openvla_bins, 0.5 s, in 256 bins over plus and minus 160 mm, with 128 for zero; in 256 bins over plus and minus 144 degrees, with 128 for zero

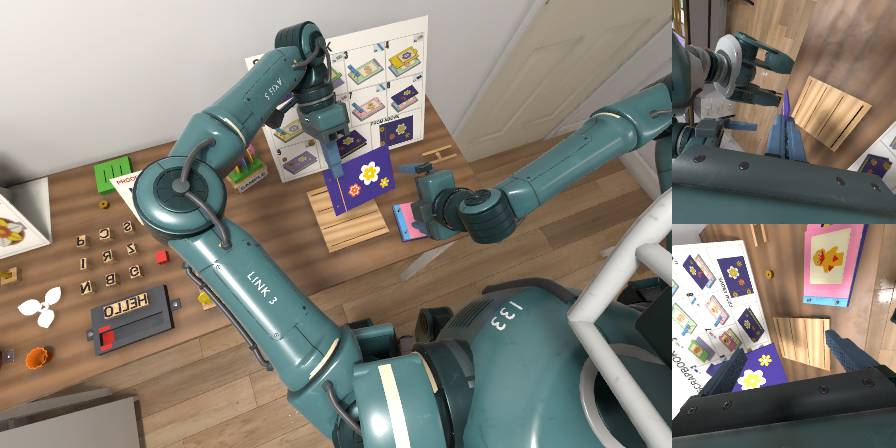R 153 -54 628, -27 -21 94, 31 91 29, 110. L 0 -102 587, 26 80 55, -41 -42 81, 2. Base. Camera 1596, 4 -36 -93

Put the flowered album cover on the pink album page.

110 111 103 140 122 127 255 168 115 135 128 128 128 1 128 128 128
